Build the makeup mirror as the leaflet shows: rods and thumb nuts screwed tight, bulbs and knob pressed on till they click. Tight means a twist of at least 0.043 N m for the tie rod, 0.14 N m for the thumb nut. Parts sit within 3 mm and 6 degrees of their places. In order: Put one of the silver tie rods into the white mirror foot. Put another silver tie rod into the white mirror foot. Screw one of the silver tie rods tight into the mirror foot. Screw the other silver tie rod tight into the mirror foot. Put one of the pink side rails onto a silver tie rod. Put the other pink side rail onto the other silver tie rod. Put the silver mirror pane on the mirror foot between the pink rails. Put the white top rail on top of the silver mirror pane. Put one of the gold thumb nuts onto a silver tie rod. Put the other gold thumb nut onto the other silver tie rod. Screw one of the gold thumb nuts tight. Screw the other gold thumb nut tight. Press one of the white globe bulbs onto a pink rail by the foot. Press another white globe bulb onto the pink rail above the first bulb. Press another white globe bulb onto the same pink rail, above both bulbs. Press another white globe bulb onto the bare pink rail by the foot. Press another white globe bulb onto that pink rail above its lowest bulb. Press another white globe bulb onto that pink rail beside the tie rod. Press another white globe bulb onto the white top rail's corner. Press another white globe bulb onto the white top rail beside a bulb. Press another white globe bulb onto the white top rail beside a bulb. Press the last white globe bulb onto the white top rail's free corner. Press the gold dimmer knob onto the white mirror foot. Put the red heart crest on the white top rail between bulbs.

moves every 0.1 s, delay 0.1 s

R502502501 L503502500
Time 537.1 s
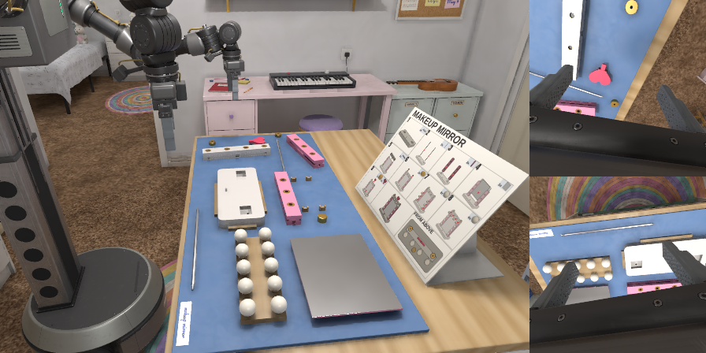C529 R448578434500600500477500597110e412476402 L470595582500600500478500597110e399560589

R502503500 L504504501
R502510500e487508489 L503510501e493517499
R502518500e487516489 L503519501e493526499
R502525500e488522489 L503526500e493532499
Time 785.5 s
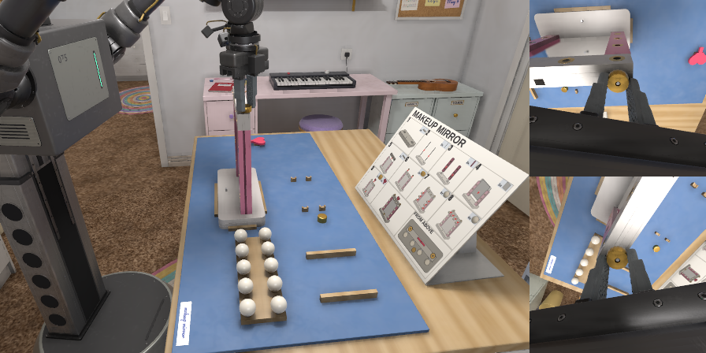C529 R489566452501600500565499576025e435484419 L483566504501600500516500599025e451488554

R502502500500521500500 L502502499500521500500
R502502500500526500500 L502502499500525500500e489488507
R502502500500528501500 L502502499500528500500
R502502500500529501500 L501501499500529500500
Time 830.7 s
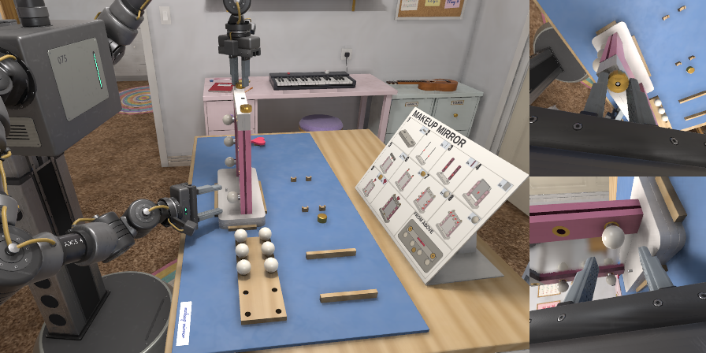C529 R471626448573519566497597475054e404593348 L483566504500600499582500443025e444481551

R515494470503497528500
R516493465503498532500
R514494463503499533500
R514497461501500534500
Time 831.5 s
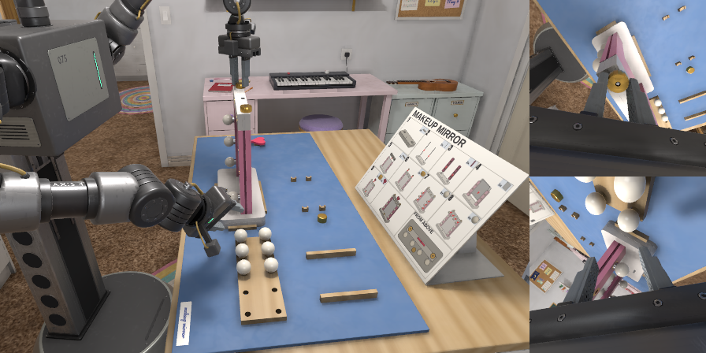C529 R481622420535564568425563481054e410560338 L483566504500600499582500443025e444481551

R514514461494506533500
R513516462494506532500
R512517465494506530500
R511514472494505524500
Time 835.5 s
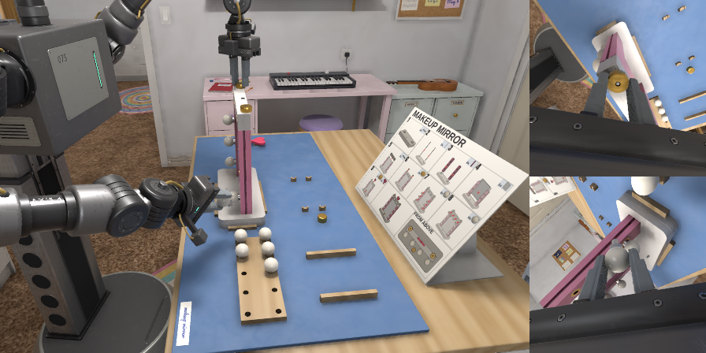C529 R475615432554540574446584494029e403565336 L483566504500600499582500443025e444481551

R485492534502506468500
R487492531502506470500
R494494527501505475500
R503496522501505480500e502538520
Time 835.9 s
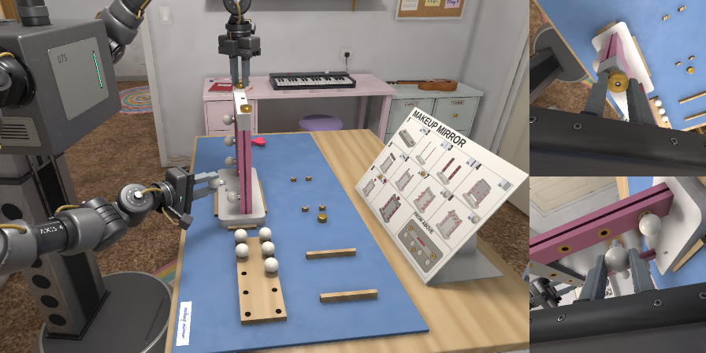C529 R469610446570511570486599499029e400583340 L483566504500600499582500443025e444481551

R512499514501503488500e506521514
R517501507
R518503502
R517503501
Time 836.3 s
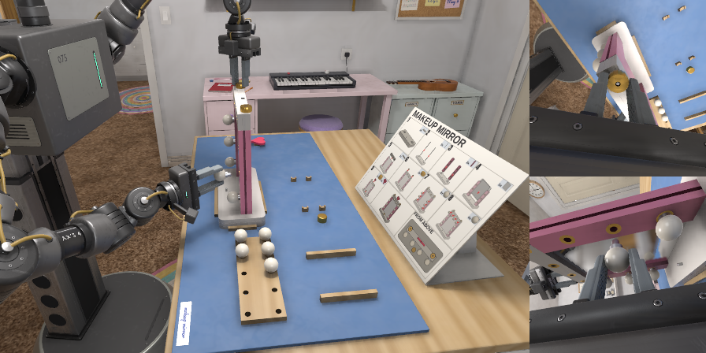C529 R473608451574499568501600500029e403592347 L483566504500600499582500443025e444481551

R511502501
hold
R502502500
hold
R502502500
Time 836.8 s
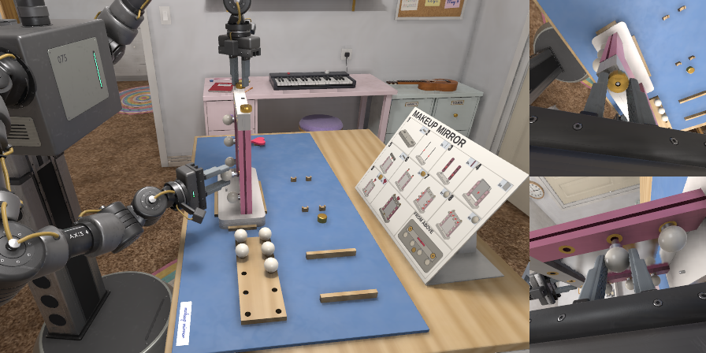C529 R477609451574500568500600500029e406592348 L483566504500600499582500443025e444481551

R503502501
R504502501
R506502501
R506502502
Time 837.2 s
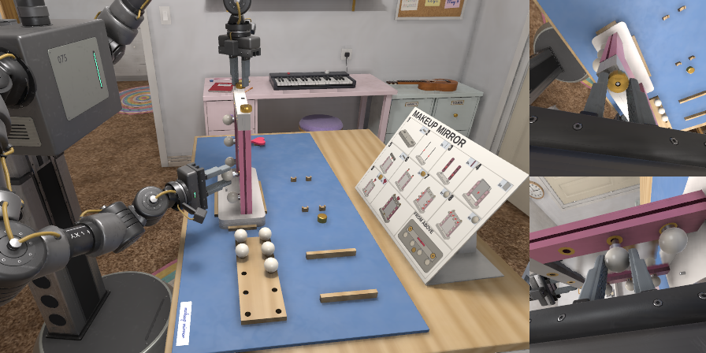C529 R477609451574500568500600500029e406592348 L483566504500600499582500443025e444481551

R507502502
R507502501
R507502500
R506502500
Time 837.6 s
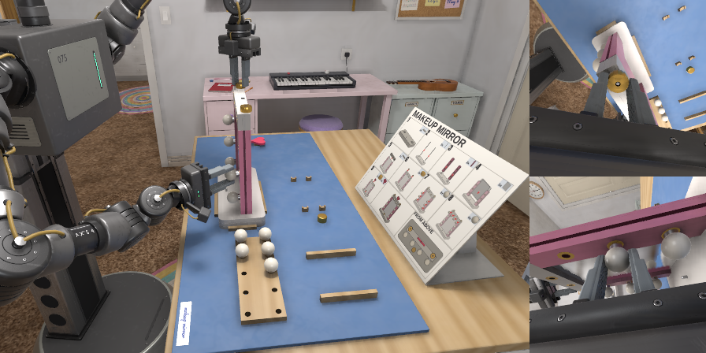C529 R480609452573500568500600500029e408592349 L483566504500600499582500443025e444481551

R505502500
hold
hold
R504502500499501501521
hold
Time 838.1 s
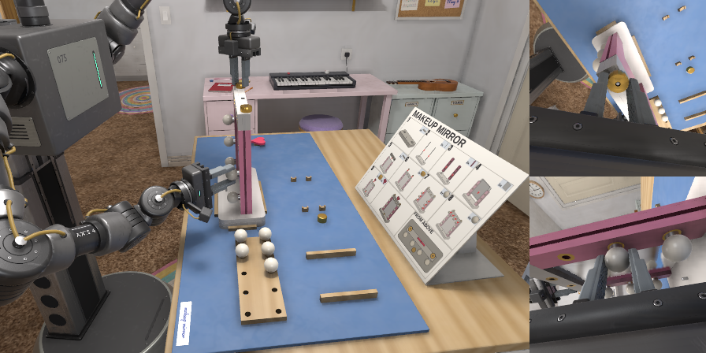C529 R480608452573499568501600500029e408592349 L483566504500600499582500443025e444481551

R503502500
R500503500
R491503499
R483503497
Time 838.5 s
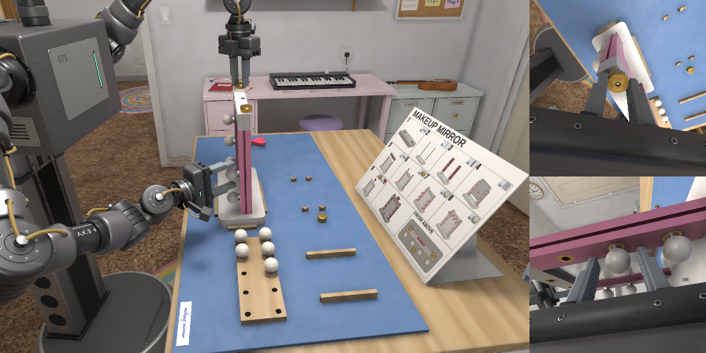C529 R480609452574500567500600499050e408592349 L483566504500600499582500443025e444481551

R480502496
R482502496501499501504
R494502492501499506500
R509503485501498513500
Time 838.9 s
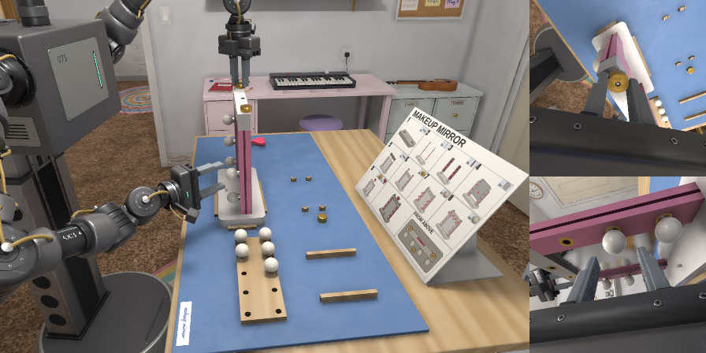C529 R472609450574501568500600500050e403592347 L483566504500600499582500443025e444481551

R520503476502497522500e501456478
R525504468502497529500e501446477
R527504463502498532500e499446480
R527506462501498533500e500452486
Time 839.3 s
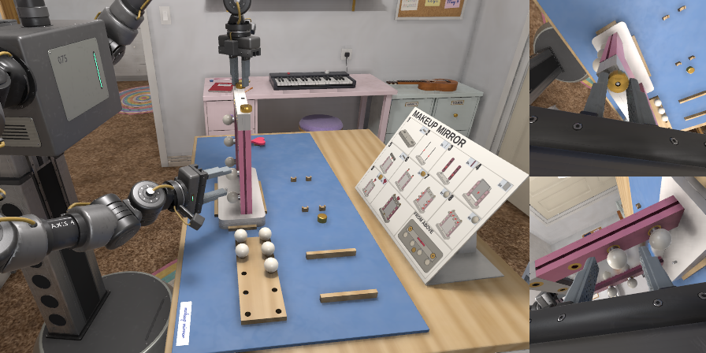C529 R478609441569519570472596502054e404578340 L483566504500600499582500443025e444481551

R526510462501499533500e505460493
R526513462500502534500
R525518463498504534500
R525521463496505533500
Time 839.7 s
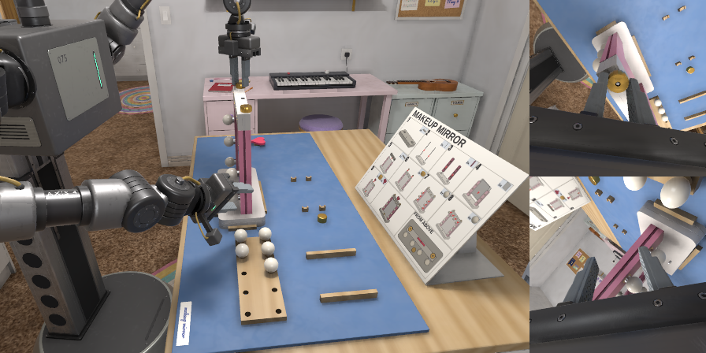C529 R488612426553546571432573503054e408562338 L483566504500600499582500443025e444481551

R524525465495506532500
R524527465494507532500
R523529466494507532500
R521528467494507530500
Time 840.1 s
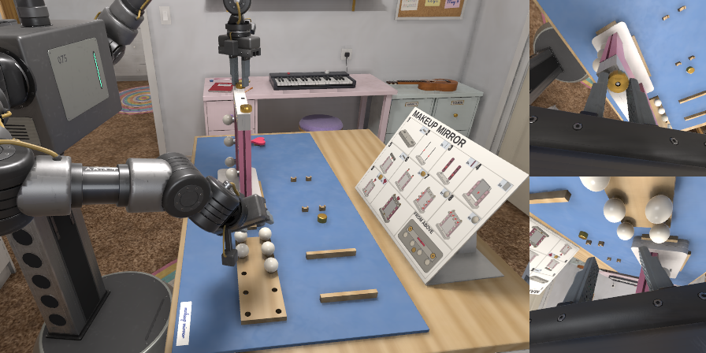C529 R497621411532570564407536507054e421556345 L483566504500600499582500443025e444481551

R517522475495506524500
R513517483496504517500
R508511491497502509500
hold
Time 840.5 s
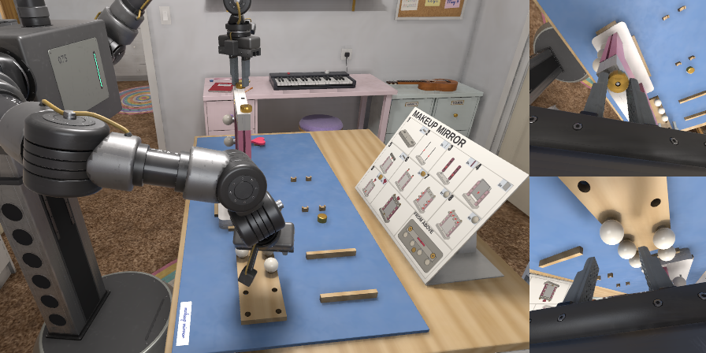C529 R504629400511581558401503515054e438553361 L483566504500600499582500443025e444481551

hold
R503504499
hold
R503509499500500501494
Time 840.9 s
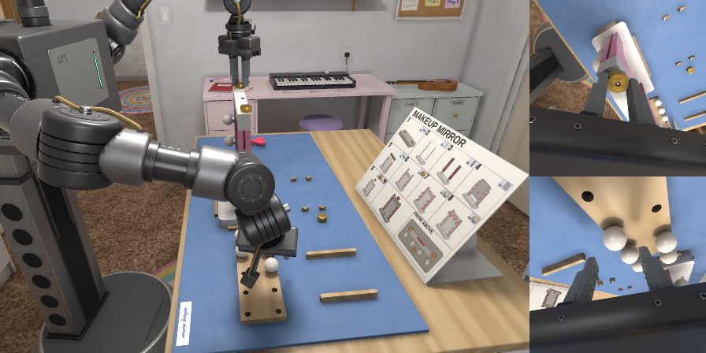C529 R504630399509582557401500515054e440553364 L483566504500600499582500443025e444481551

R503517500
R503523500
R503524500
R503518499500500500460
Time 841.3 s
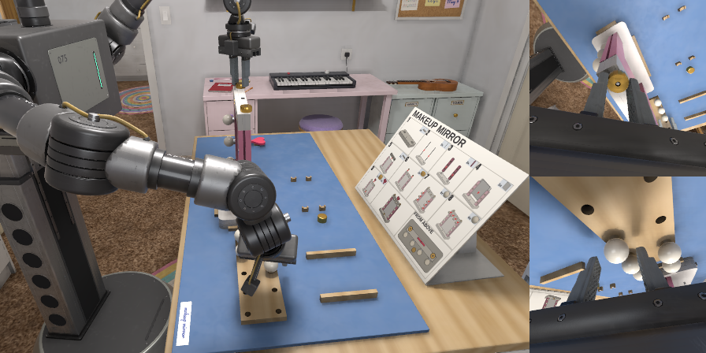C529 R504636400508582557401500515048e441556365 L483566504500600499582500443025e444481551

R503511500500499500460
R504505500500500500466
hold
R503504499
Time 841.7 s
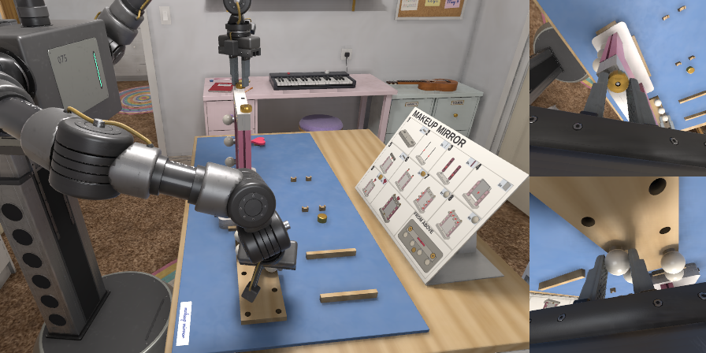C529 R504639400509582557401500515028e441559366 L483566504500600499582500443025e444481551

hold
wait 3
R502492498
R501478499
R499465504501499496500e475472466
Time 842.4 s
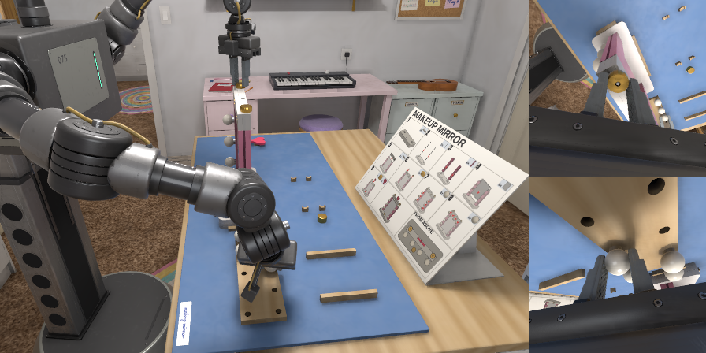C529 R504638400509582557401500515028e441558365 L483566504500600499582500443025e444481551

R495462511504499491500
R488467522508499483500
R482474531512500476500
R479477537514500471500
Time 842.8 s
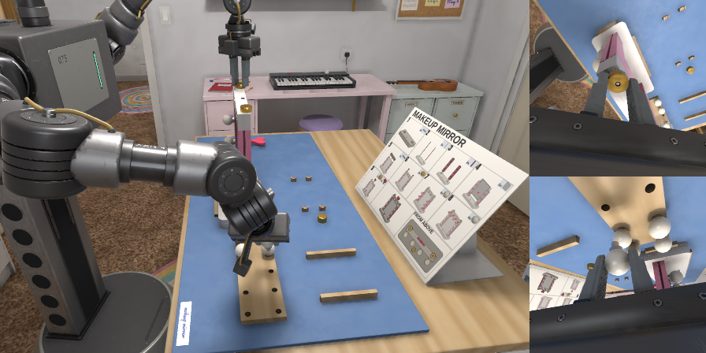C529 R501623404518578560402512514028e431552353 L483566504500600499582500443025e444481551

R478477537514500469500
R478478537513501469500
R478478536513502469500
R477477536511503469500
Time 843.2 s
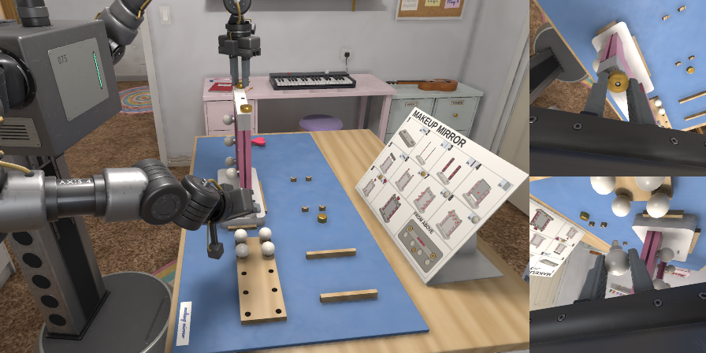C529 R491613419546552572415548520028e410562338 L483566504500600499582500443025e444481551

R476477536510505469500e471525493
R476477535509507468500e479531500
R475477534509509468500
R475478533508510469500
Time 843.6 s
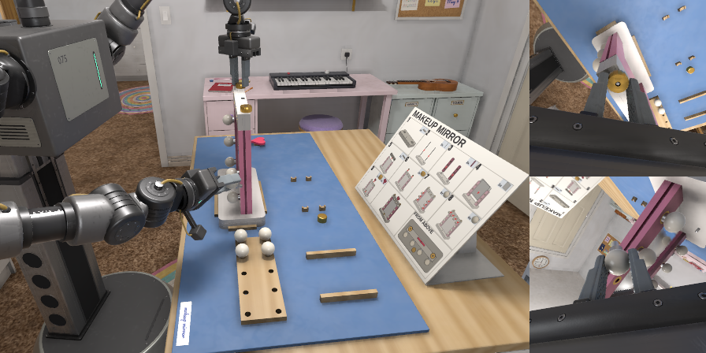C529 R481602434566517573444576533028e400573337 L483566504500600499582500443025e444481551

R476480531508510471500
R484484527507509476500
R494488522505508480500
R507494514503505488500
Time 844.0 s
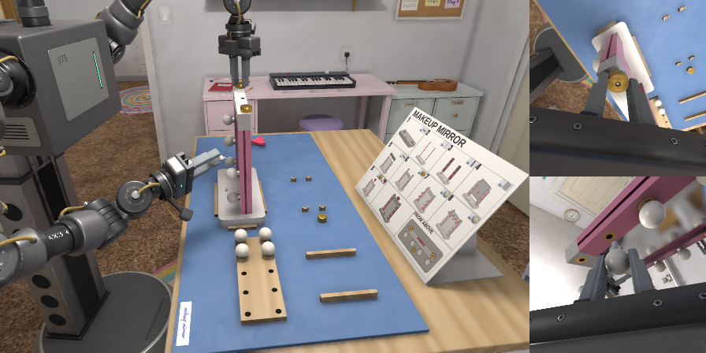C529 R471593447574481564482587546028e399594346 L483566504500600499582500443025e444481551

R516500508
R520502503
R518503502
R511503501e504496499
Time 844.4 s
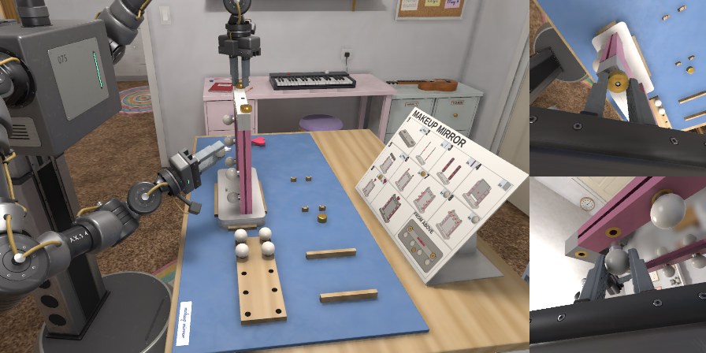C529 R475591451574471560494587550028e403601352 L483566504500600499582500443025e444481551

R505502501e501497498
hold
hold
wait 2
R501502501
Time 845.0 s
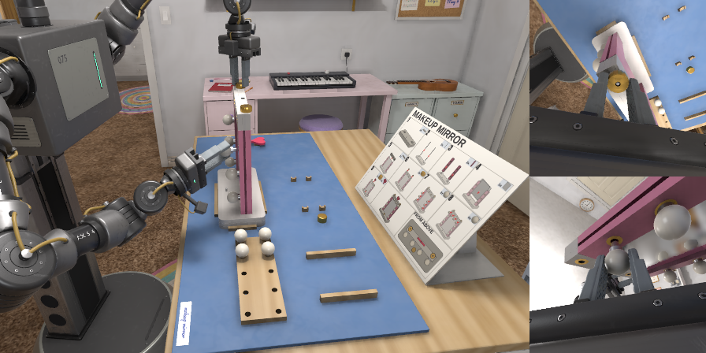C529 R478591451575471560493587549028e405600353 L483566504500600499582500443025e444481551

hold
hold
R501502500
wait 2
R502502500
R504501501
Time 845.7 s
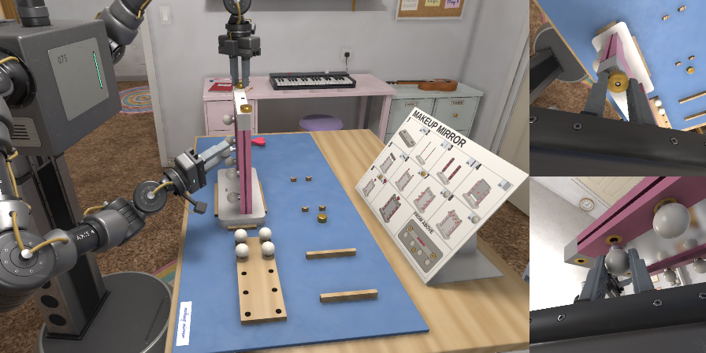C529 R477591451575471560493587549028e405600353 L483566504500600499582500443025e444481551

R505501502
R506501502
R507501501
R507501501
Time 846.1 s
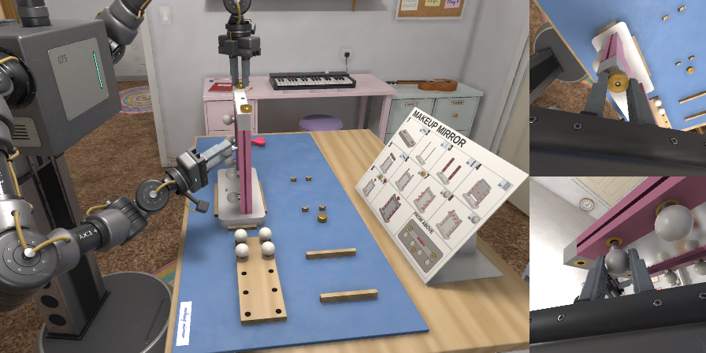C529 R479590452575471560493587549028e406600354 L483566504500600499582500443025e444481551

R507502501
R507502501
R507502501
hold
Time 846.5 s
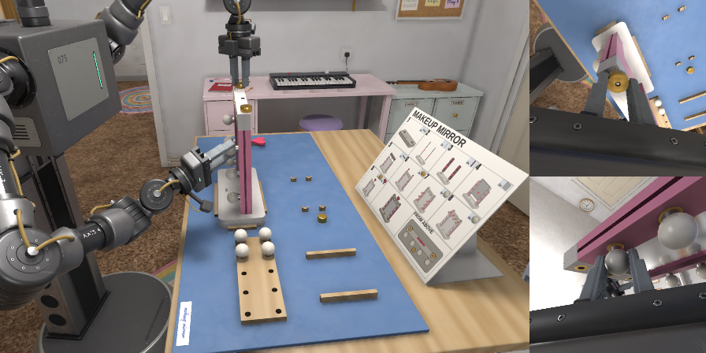C529 R481590452575471560493587549028e407600354 L483566504500600499582500443025e444481551

R502502500
hold
hold
hold
hold
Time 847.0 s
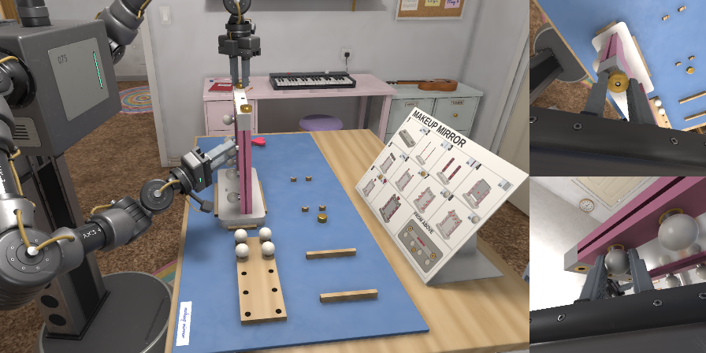C529 R481590452575472560493587549028e407600354 L483566504500600499582500443025e444481551

hold
R501502501500500500522
R500501501
hold
R499502500
R491503499
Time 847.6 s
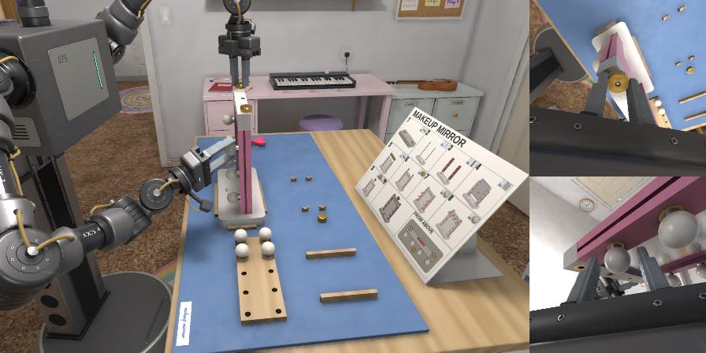C529 R480590452575471560493587549050e407600354 L483566504500600499582500443025e444481551

R483502497
R479502497
R482502497500499501504
R493505492499498506500
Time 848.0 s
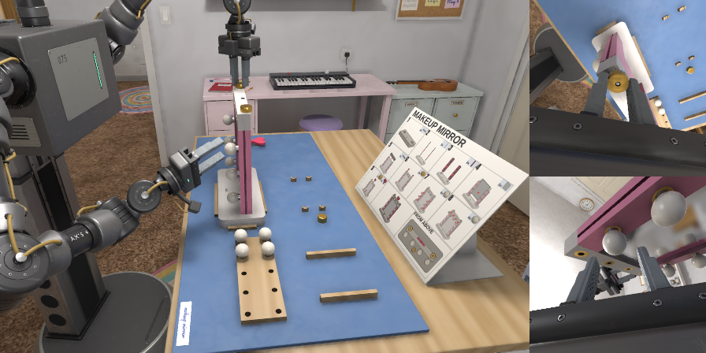C529 R473590451575472560493587549050e403601352 L483566504500600499582500443025e444481551

R505509486498496513500
R513515478498494521500
R517519472497493527500
R518521470496493530500
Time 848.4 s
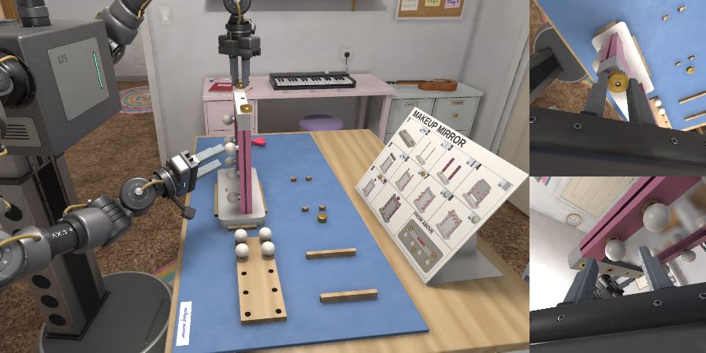C529 R475594444575489565471584546054e400592345 L483566504500600499582500443025e444481551

R517522470496493532500
R515525472496495532500e496451482
R514528472495497533500
R513532473493500533500
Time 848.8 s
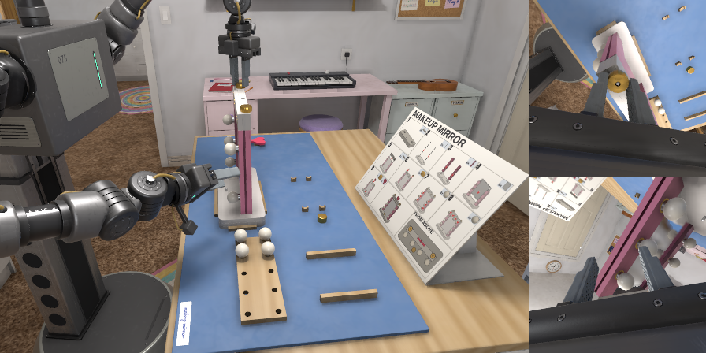C529 R481603433566525571435565538054e400572336 L483566504500600499582500443025e444481551

R512535474492502533500
R511537475491504532500
R511537475491505531500
R509536476491505531500
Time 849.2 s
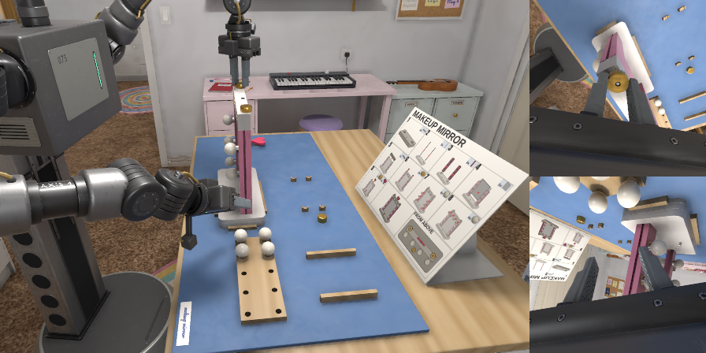C529 R485617422549559564413534536054e407562337 L483566504500600499582500443025e444481551

R508534478491504529500
R506527483492503523500
R505520488494502517500
R503512493497501510500
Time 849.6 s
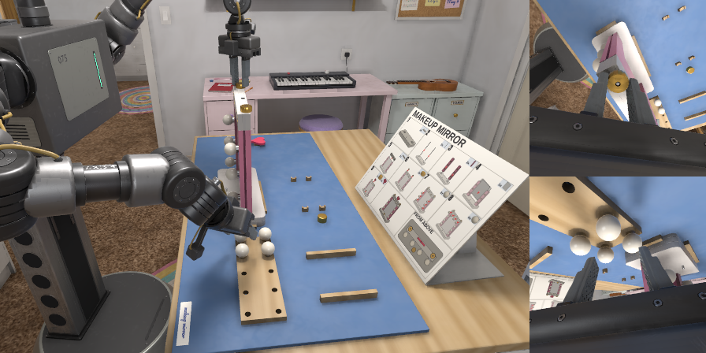C529 R487628414527579555408504539054e419559344 L483566504500600499582500443025e444481551

hold
hold
hold
R502512500500500500494e492497494
